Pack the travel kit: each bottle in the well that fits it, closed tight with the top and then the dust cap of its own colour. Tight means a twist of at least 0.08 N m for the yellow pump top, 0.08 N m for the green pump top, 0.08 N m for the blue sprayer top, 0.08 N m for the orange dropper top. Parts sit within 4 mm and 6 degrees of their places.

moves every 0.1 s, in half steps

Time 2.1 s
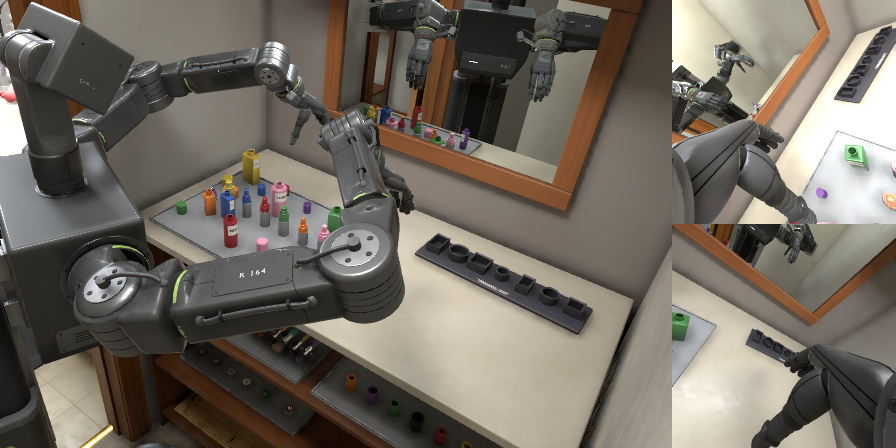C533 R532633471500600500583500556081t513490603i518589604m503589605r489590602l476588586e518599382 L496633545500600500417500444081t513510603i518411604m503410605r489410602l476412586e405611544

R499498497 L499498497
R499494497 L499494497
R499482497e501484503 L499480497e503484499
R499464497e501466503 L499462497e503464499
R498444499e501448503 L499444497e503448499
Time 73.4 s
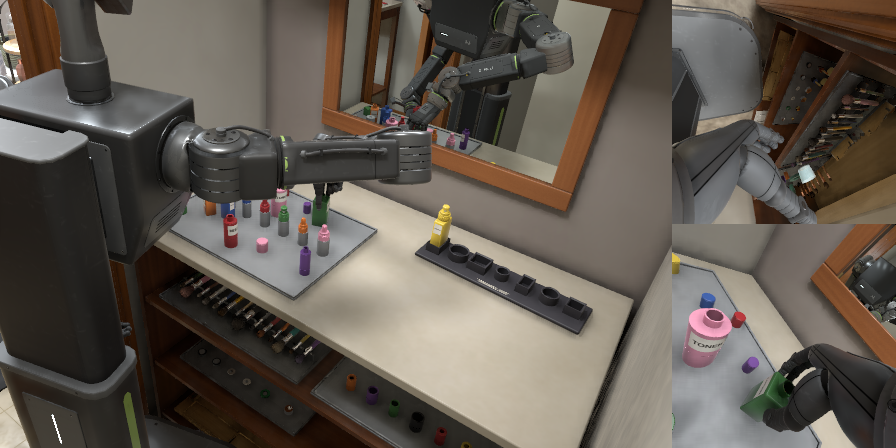C533 R505676547500600500521500598038t513513605i520564606m505564605r492534555l482533550e539602467 L394722485589478539475403503081t513510603i518411604m503410605r489410602l476412586e339650422

Rt500504500i500494500m500495500
Rt500501500i500494500m500495500
Ri500498500m500499500
Rt501508499i499497499m500499499r500500499
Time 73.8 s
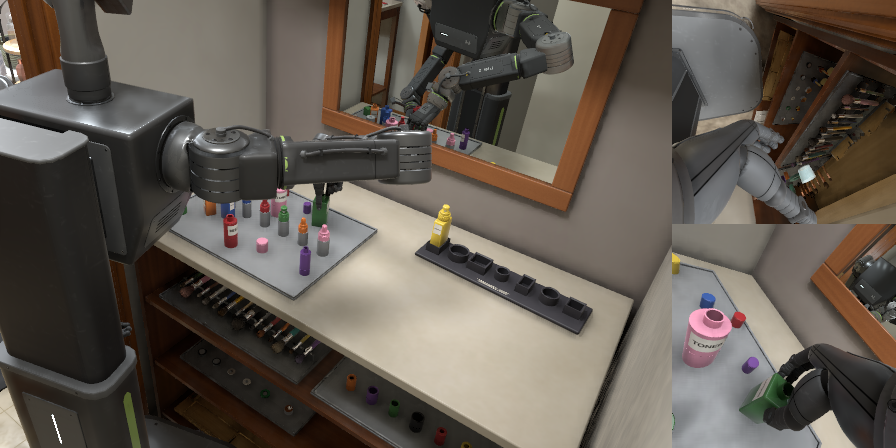C533 R505676547500600500521500598034t512513605i520559606m505560605r492534555l482533550e539602467 L394722485589478539475403503081t513510603i518411604m503410605r489410602l476412586e339650422

Rt501514497i499495498m500497498r500500498l500500498
Rt501516497i499493498m500495498r500500497
Rt501514497l501500498
R501484498i499491498m500493498r500500498l501500498
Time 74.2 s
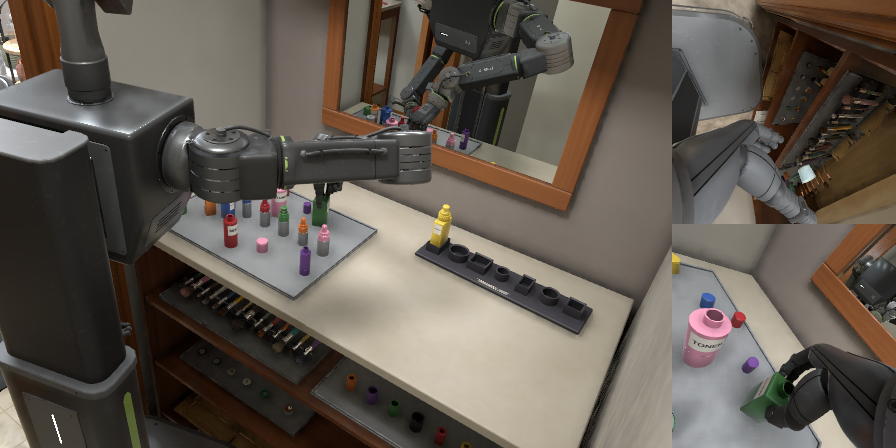C533 R505676547500600500521500598032t512516604i520560605m505561605r492533553l482533548e539602467 L394722485589478539475403503081t513510603i518411604m503410605r489410602l476412586e339650422

R506460500r500500498e505478491
R525430493501502498500r500500498l500500498e510464469 Le500502500
R556408482500506500500
R586404468500510500500r500500498l500500498
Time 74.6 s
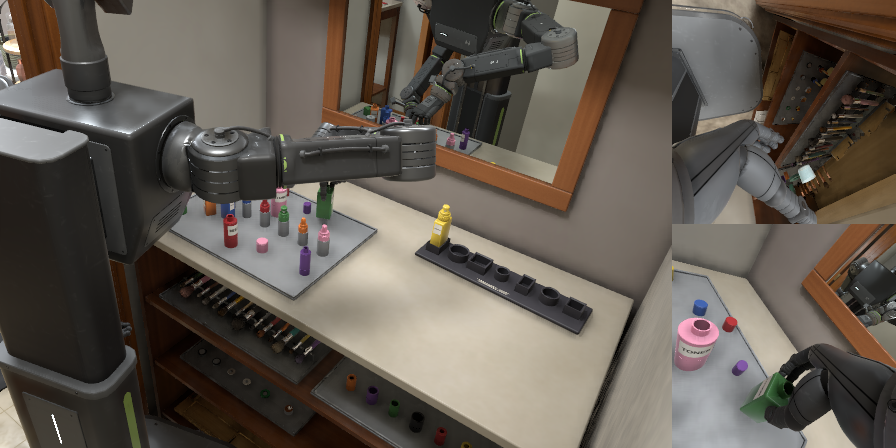C533 R507670547500600500522500598032t512516604i520560605m505560605r492533551l483533546e540598463 L394722485589478539475403503081t513510603i518411604m503410605r489410602l476412586e339650422

R608410459500514500500
R618424453500516500500
R620438452500516500500m500494499r500501499l500501499
R625448451500516500500
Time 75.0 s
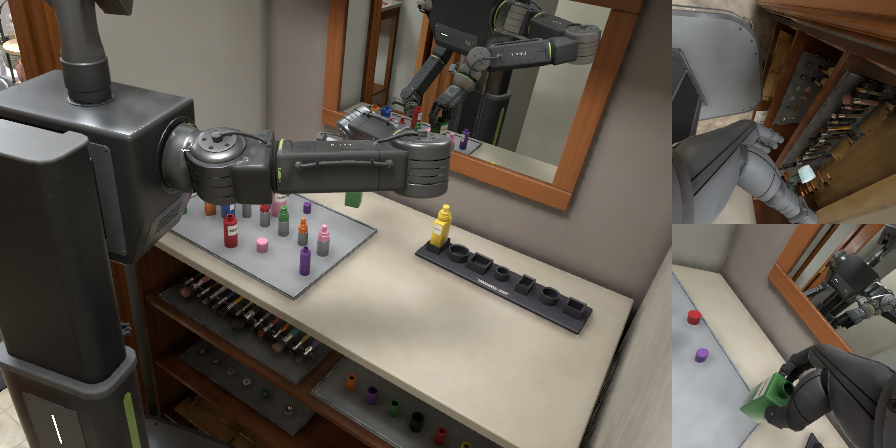C533 R527655540500600500530500595031t512516604i520560605m505560605r492533549l482533544e543596447 L394722485589478539475403502081t513510603i518411604m503410605r489410602l476412586e339650422

R627452450500516500500
R631456449498518499500r499501499l500501499
R635456451499518497500
R637458451499518497500
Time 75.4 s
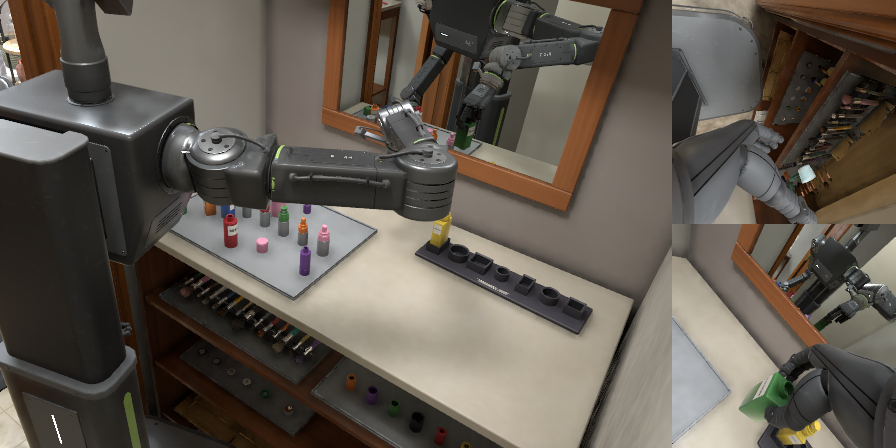C533 R548647531499600500539500592031t512516604i520560605m506560605r491535548l482535543e543597435 L394722485589478539475403502081t513510603i518411604m503410605r489410602l476412586e339650422

R637456451501516498500
R635456451500516500500r500501499
R631456449500516500500
R631466449501516498500
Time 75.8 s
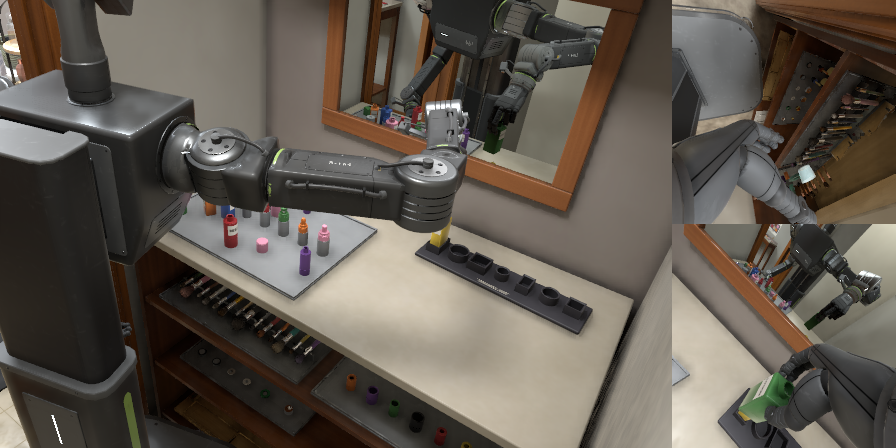C533 R568641524499600500546500589031t512516604i520560605m506560605r491535547l482535543e542598430 L394722485589478539475403502081t513510603i518411604m503410605r489410602l476412586e339650422

R633484450499516497500
R628518453499518497500
R614558458499518497500
R588596467501516498500e503504524 Le498500499
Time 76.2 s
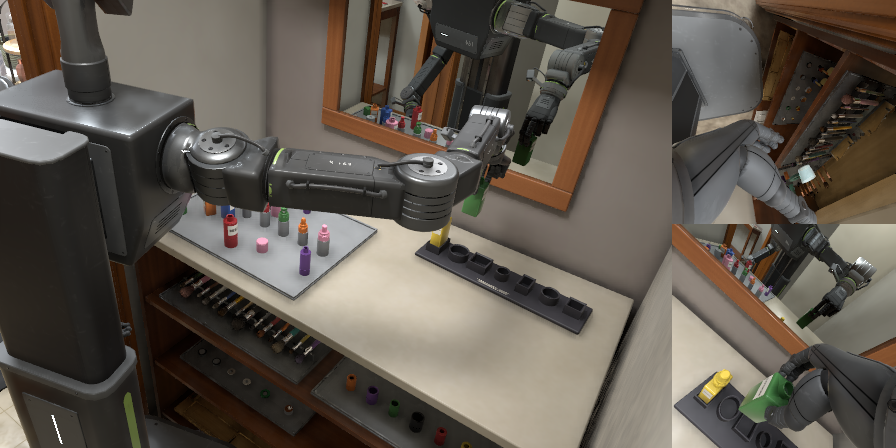C533 R590640516499600500554501584031t512516604i520560605m506560605r491536547l482535543e542598432 L394722485589478539475403502081t513510603i518411604m503410605r489410602l476412586e339650422

R558622476501512498500
R534626486501508498500
R515614492
R505586497
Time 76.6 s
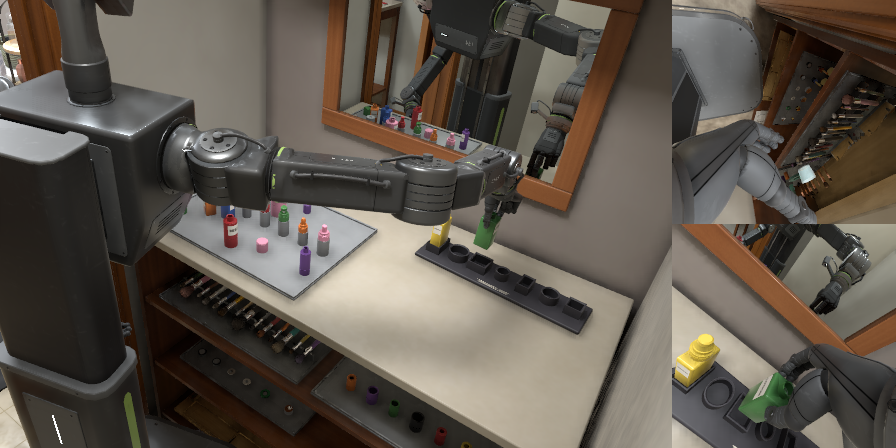C533 R600659512499600500559501581031t512516604i520560605m506560605r491536547l482535543e543600436 L394722485589478539475403503081t513510603i518411604m503410605r489410602l476412586e339650422

R500552500499502497500
hold
hold
hold
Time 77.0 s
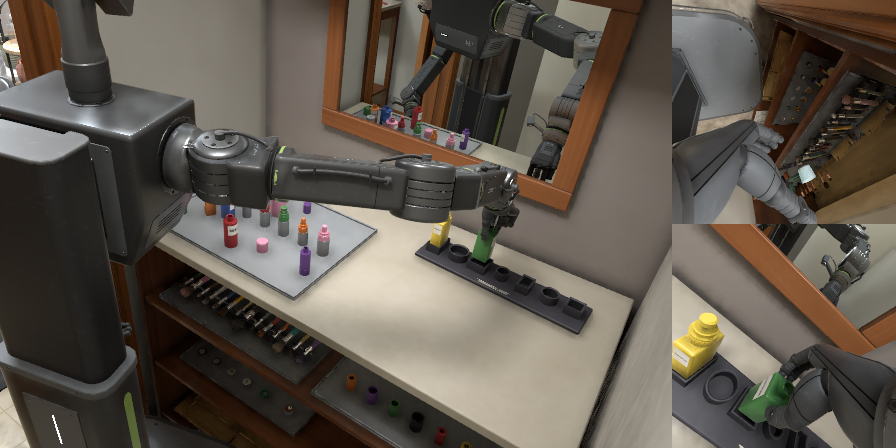C533 R600668512499600500560501580031t512516604i520560605m506560605r491536547l482535543e543601438 L394722485589478539475403503081t513510603i518411604m503410605r489410602l476412586e339650422

hold
hold
hold
R496496501
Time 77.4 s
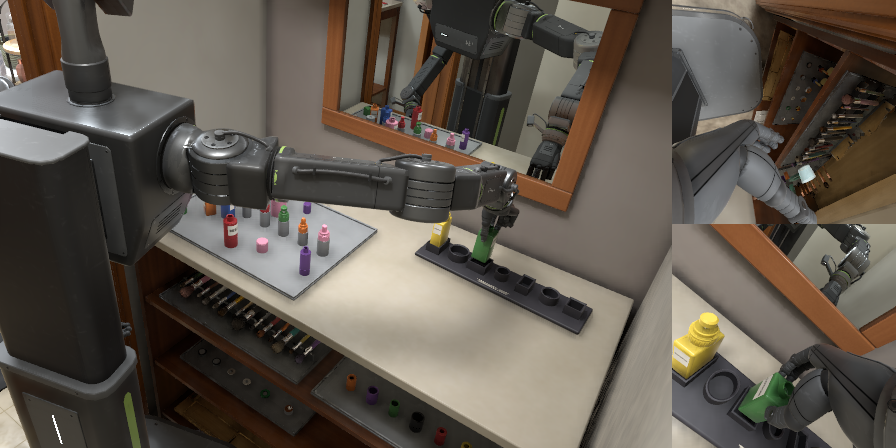C533 R600668512500600500560500580031t512516604i520560605m506560605r491536547l482535543e543601438 L394722485589478539475403502081t513510603i518411604m503410605r489410602l476412586e339650422

hold
Rt502514498i499492499m499493498r500501500
hold
hold
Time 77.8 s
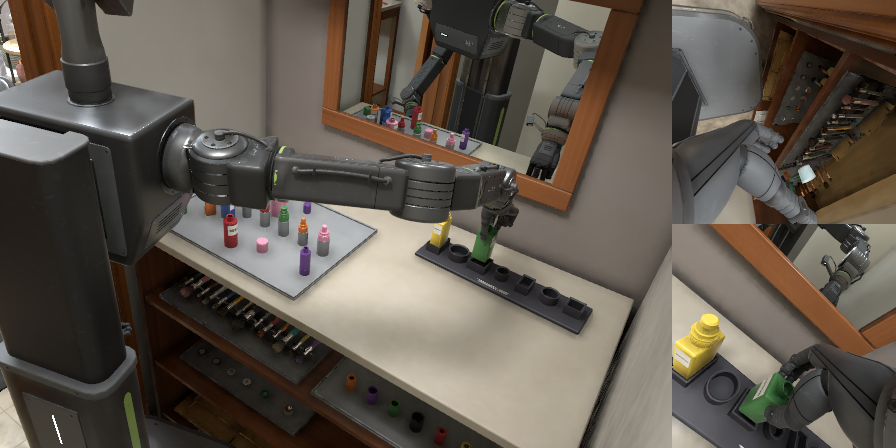C533 R600667512500600500560500580032t513516605i520559606m505560605r491536547l482535543e543601438 L394722485589478539475403502081t513510603i518411604m503410605r489410602l476412586e339650422

hold
hold
R498500499
R498502499503500499500
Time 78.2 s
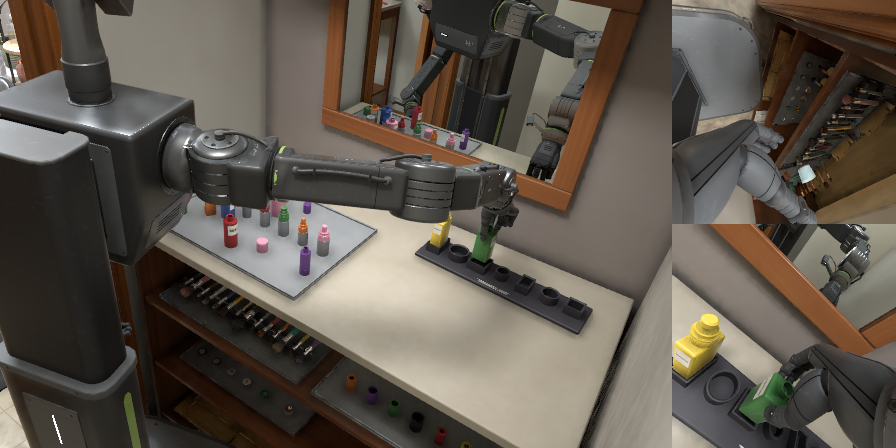C533 R600667512500600500560500580031t513516605i520559606m505560605r492536547l482535543e543601438 L394722485589478539475403502081t513510603i518411604m503410605r489410602l476412586e339650422

R498506499
R498510499
R498512499
R498512499
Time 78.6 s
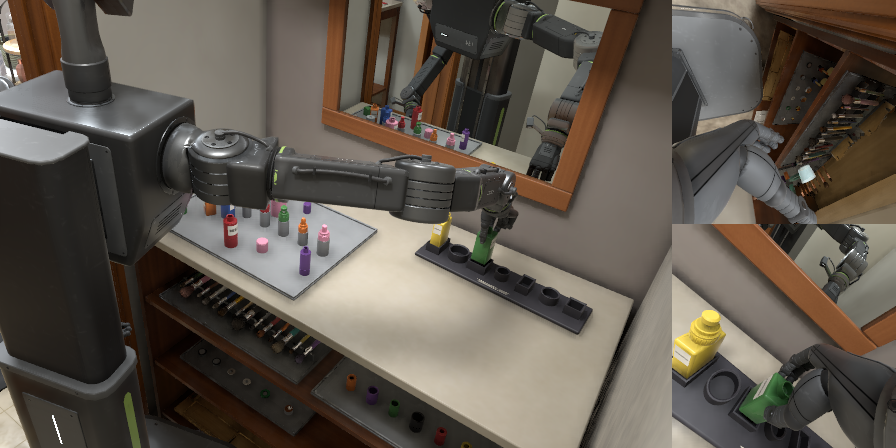C533 R600669512500600501560499580031t513516605i520559606m505560605r492536547l482535543e543601438 L394722485589478539475403502081t513510603i518411604m503410605r489410602l476412586e339650422

R498512499
R498512499
R498512499
R498512499
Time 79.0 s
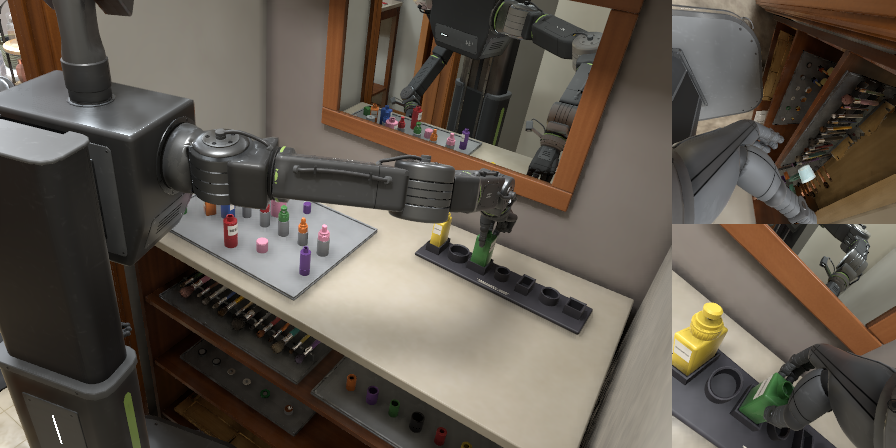C533 R600671512500600501560499580031t513516605i520559606m505560605r492536547l482535543e543602439 L394722485589478539475403502081t513510603i518411604m503410605r489410602l476412586e339650422

R498514499
R497512501t500515497m500494498
R497512501
R496512501
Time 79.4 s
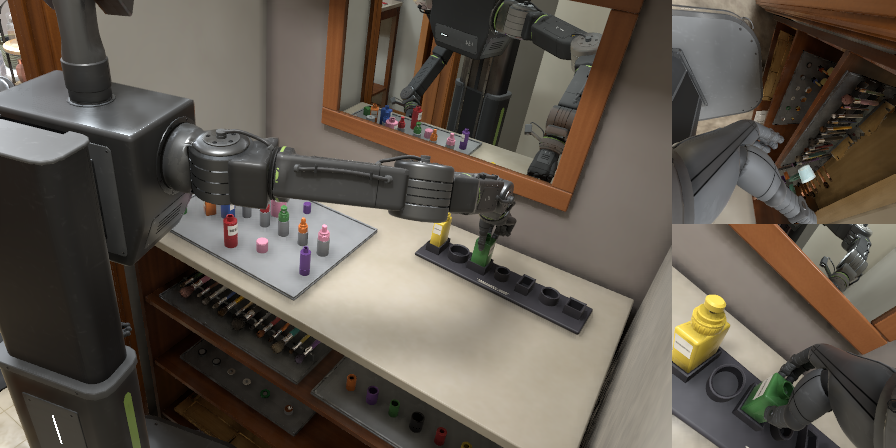C533 R600674512500600501560499580031t513516605i520559606m505560605r492536547l482535543e543602440 L394722485589478539475403502081t513510603i518411604m503410605r489410602l476412586e339650422

R496510499
hold
hold
hold
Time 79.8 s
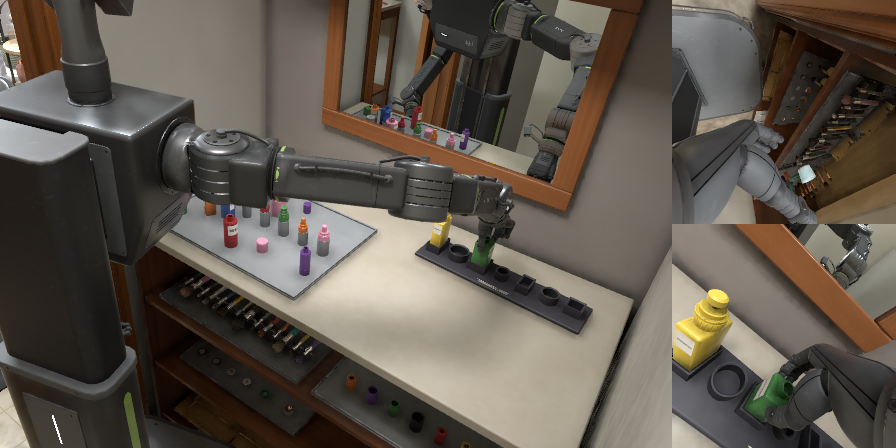C533 R600675512500600501560499580031t512516605i520559606m505560605r492536547l482535543e543603440 L394722485589478539475403502081t513510603i518411604m503410605r489410602l476412586e339650422

R498498499t501507499i500496499m500497499
R498496499t500499500i500499500m500499500
R498492499i500501500m500501500
R498484499t500499500i500502500m500502500
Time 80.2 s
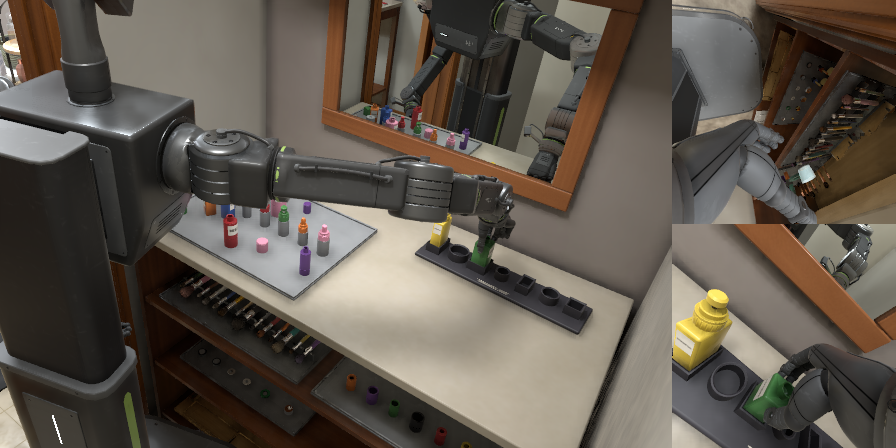C533 R600675512500600501560499580034t512514605i520560606m505561605r492536547l482535543e543603440 L394722485589478539475403502081t513510603i518411604m503410605r489410602l476412586e339650422

R498464499t500499500i500503500m500503500
R494442500500496500500t500498500i500503500m500503500
R480424502500484500500t500495500i500508500m500506500r500498502l500500502
R463416505500468500500t500497500i500506500r500499503l500499503
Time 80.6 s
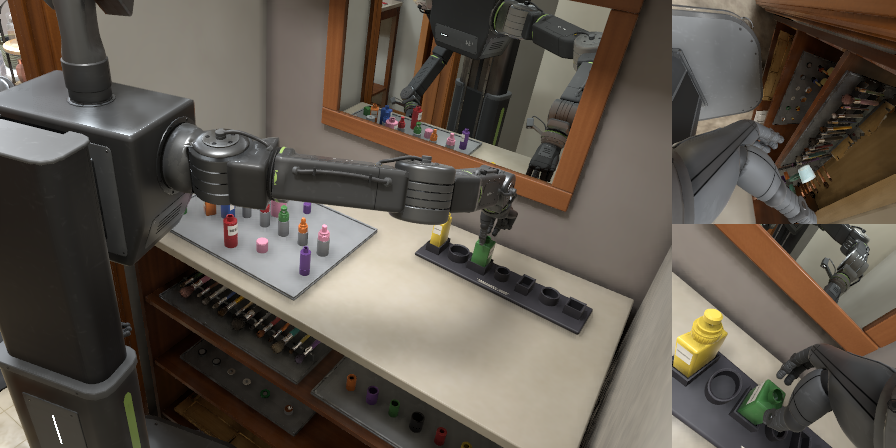C533 R600668512500600501558499581041t512512605i520565606m505565605r492536548l482535543e543601437 L394722485589478539475403502081t513510603i518411604m503410605r489410602l476412586e339650422

R439424508500458500500r500498505l500498505
R419438510500452500500r500500504
R403460513500450500500r500500502l500500502
R394476517500448500500r500500502l501500501
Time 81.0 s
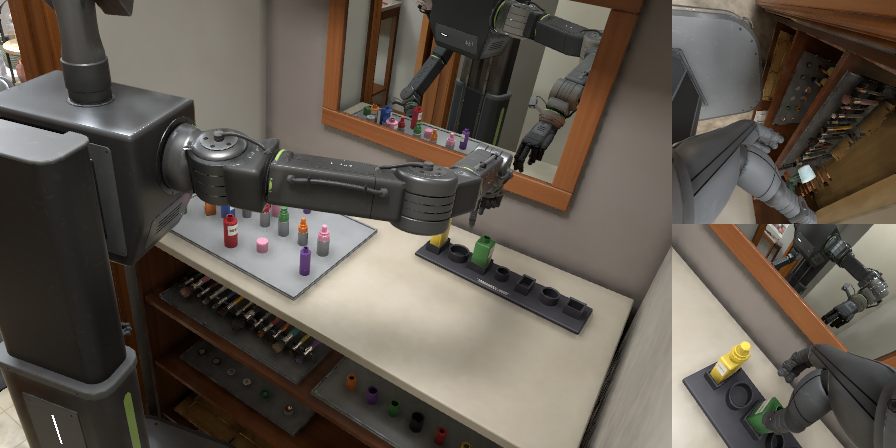C533 R589657514501600501537499593046t512510605i520569606m505568605r492535553l482533548e542600430 L394722485589478539475403502081t513510603i518411604m503410605r489410602l476412586e339650422

R390492517499448502500l501500501
R389500519499448502500t501501500i500499500r500500502
R387506519499448502500l500500501
R385508518499448502500r500500501l500500501
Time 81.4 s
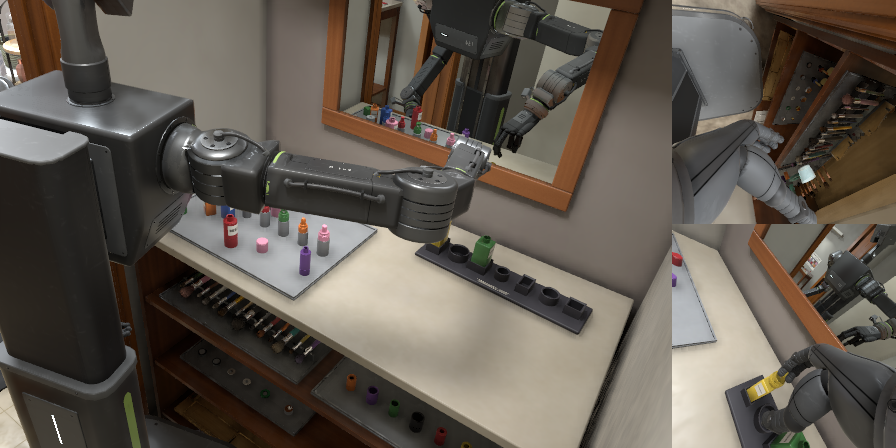C533 R571656517501600501509499600045t513510605i520568606m505568605r492534554l482533549e541601427 L394722485589478539475403502081t513510603i518411604m503410605r489410602l476412586e339650422

R385506518499450502500
R386504521499450502500
R386506521499450502500
R386508521499450502500
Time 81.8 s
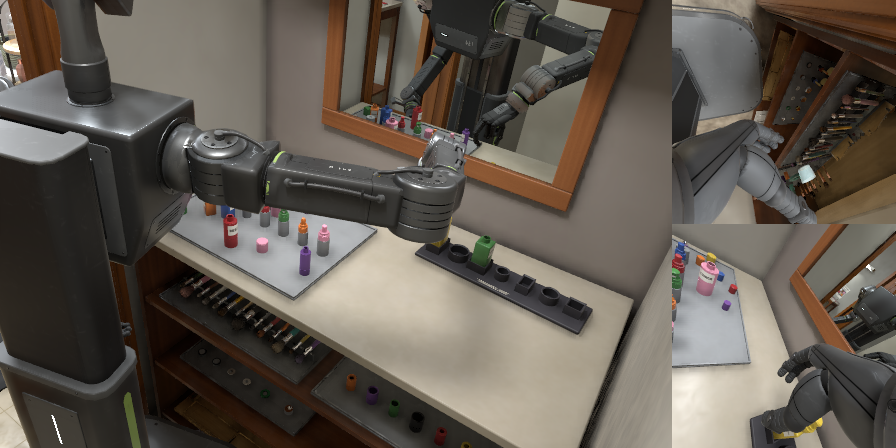C533 R553657520501600500481500598045t513511605i520568606m505568605r492534555l482533550e541601427 L394722485589478539475403502081t513510603i518411604m503410605r489410602l476412586e339650422

R383512524499456502500
R376514526499464502500e505492531 Le500500500
R366512525e505490531
R356510524e504490533
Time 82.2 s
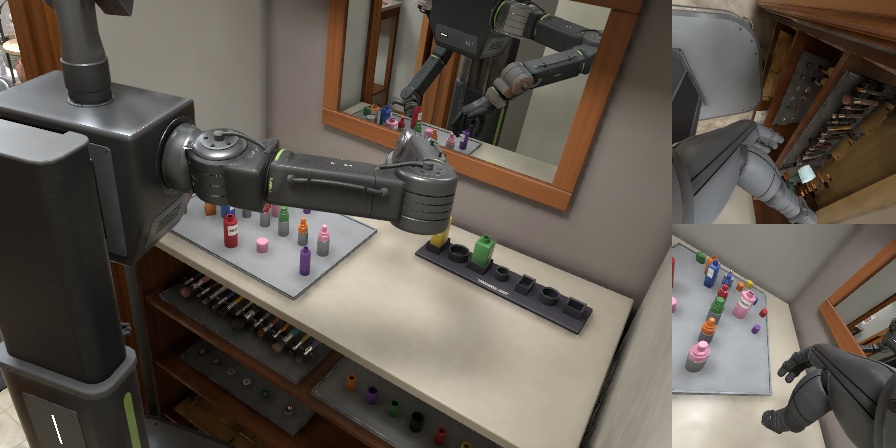C533 R534659525500600500461500592045t513511605i520568606m505568605r492534555l482533550e542600432 L394722485589478539475403502081t513510603i518411604m503410605r489410602l476412586e339650422

R349510521500496500500e504492539
R345510520e502490553
R347512521e502486568
R351514520
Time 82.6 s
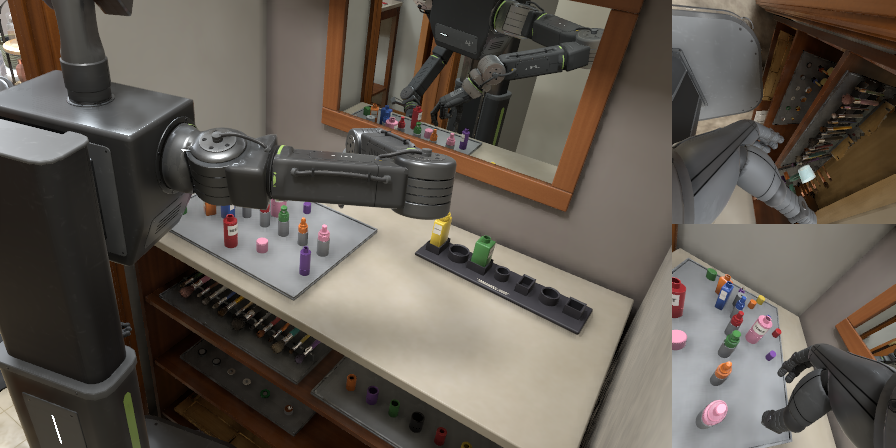C533 R510661528501600500459500591045t513511605i520568606m505568605r492534555l482533550e543598440 L394722485589478539475403502081t513510603i518411604m503410605r489410602l476412586e339650422

R357514520
R366516518
R390528516
R417538511
